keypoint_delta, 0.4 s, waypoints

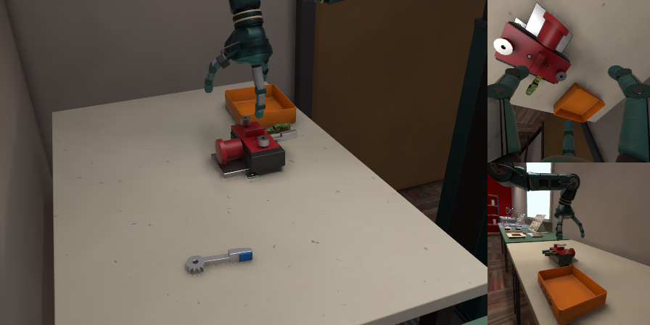R -13 386 1008, -13 96 25, -42 -28 86, 138, tips 0 -77 153, 67 39 153, -67 39 153. Base. Camera 535, -2 49 87, 100 3 0

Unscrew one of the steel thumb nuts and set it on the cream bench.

R477519505443488507645518477t500511500i485492500m515492500 B500500500
